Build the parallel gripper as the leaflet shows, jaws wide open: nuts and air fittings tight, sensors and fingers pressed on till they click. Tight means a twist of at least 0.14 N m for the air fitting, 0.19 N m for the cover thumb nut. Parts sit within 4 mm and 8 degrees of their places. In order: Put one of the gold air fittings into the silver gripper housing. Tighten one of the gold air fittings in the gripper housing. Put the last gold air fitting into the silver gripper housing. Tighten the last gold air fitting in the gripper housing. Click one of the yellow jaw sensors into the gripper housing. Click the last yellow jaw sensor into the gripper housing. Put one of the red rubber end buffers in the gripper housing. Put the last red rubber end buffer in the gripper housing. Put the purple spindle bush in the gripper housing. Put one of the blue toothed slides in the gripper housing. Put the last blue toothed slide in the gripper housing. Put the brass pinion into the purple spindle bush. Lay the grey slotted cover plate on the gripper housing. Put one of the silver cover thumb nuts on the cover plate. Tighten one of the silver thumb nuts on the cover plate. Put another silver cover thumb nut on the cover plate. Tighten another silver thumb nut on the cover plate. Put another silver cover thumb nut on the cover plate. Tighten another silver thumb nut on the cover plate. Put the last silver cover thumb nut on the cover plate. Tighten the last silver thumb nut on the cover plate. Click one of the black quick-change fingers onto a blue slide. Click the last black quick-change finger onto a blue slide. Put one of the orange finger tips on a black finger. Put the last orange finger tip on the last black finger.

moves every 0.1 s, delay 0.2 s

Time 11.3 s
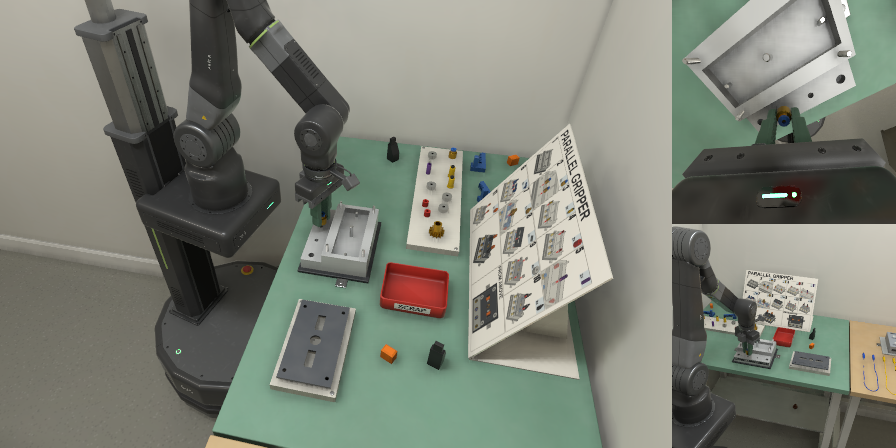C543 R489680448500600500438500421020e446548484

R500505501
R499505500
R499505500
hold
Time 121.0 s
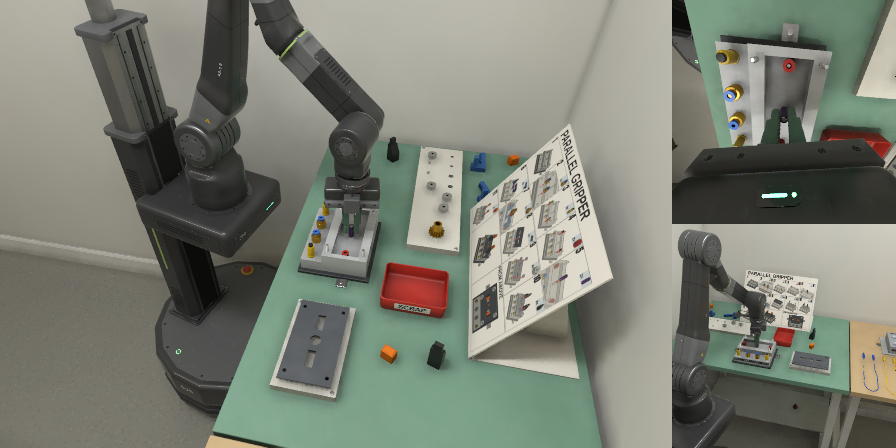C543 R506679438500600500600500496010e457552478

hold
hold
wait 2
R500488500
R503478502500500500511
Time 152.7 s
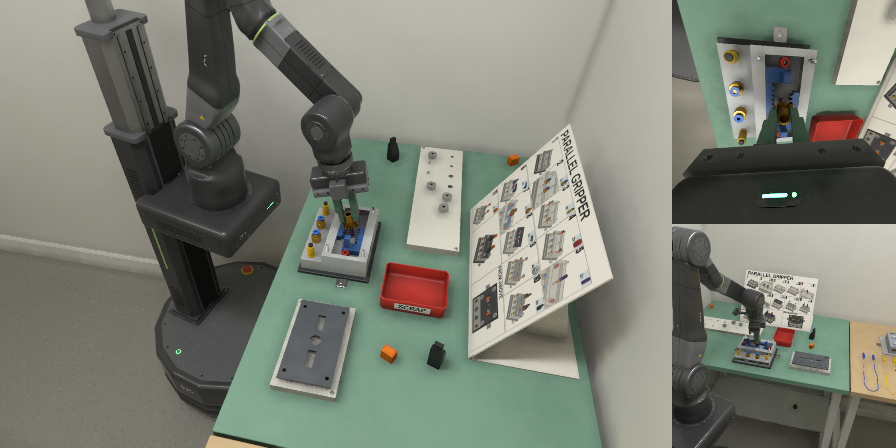C543 R504670438520598496598479495017e443547483

R501501502502510499500
R501501501503513500500
R501500499503514500500
R501500499503511501500
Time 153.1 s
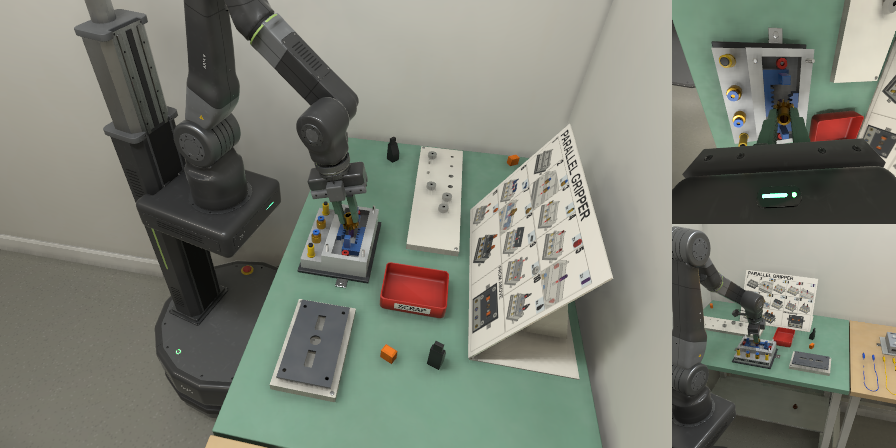C543 R505671438523597496596477486017e443547483

R501500500502507502500
R501500500501501505500
R501500500501496509500
R501501500501493511500
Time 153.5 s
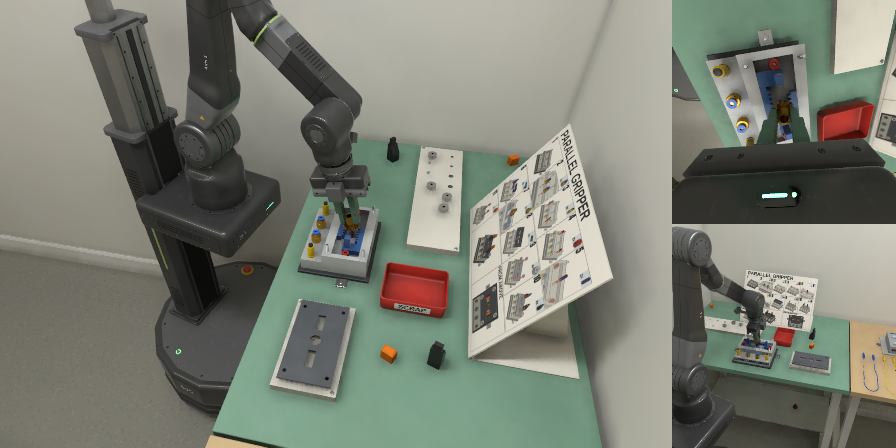C543 R505671438519598496594480472017e444547483

R501501500501492511500
R501502500501494509500
R500503500501498506500
R499504500
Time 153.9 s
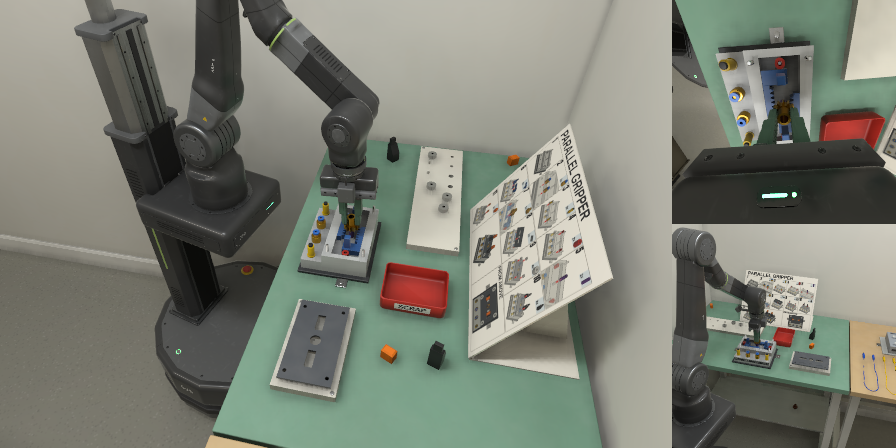C543 R506672438504600499598496482017e450549481

R499504500500500500500
R499503500500497500500
R499502501500493500500
R499501501500497500500
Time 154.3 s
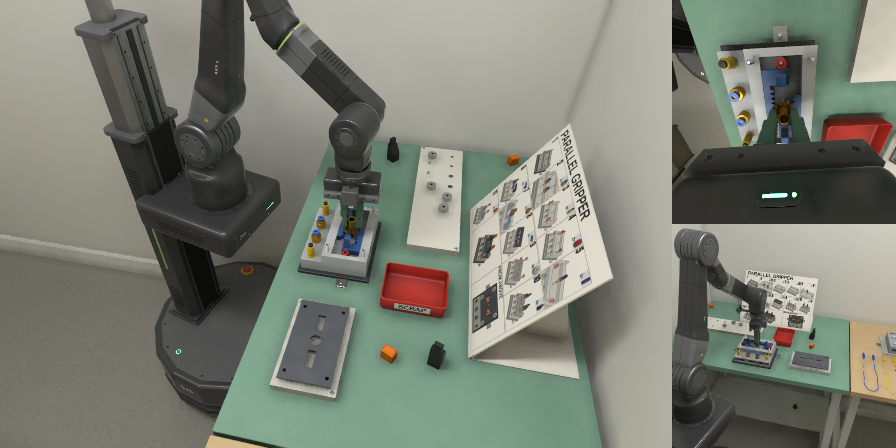C543 R506674438500600500599500483017e454550479

R498500501500505500500
R498500500500509500500
R499500500500509500500
R500500500500503500500
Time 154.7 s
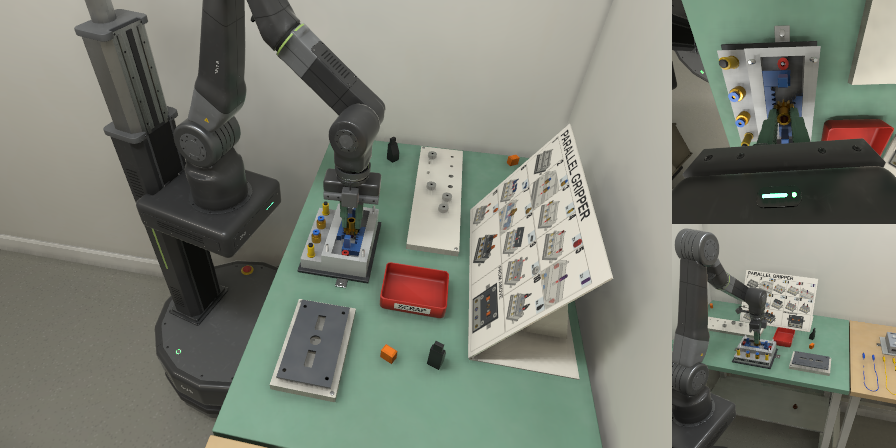C543 R506674438500600500599500483017e454551479

R500500500500495500500
R500501500
R499501501500498500500
R499502501
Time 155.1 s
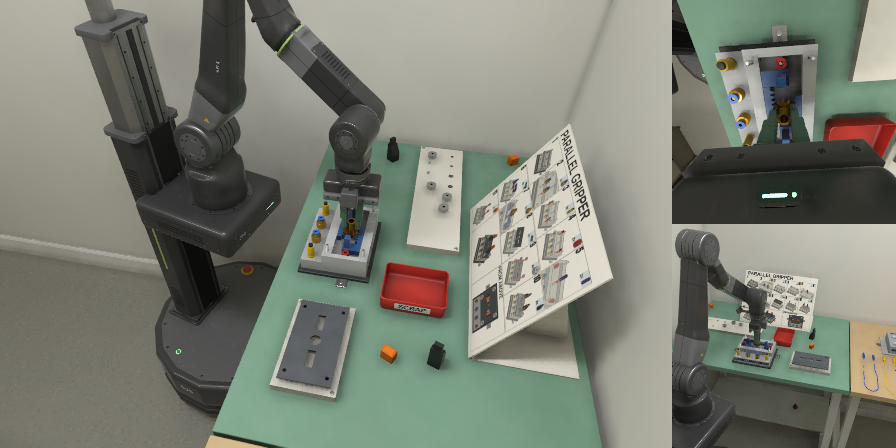C543 R506675438500600500598500482017e454551479

R499504501
R499505500
R499505500
R500505500
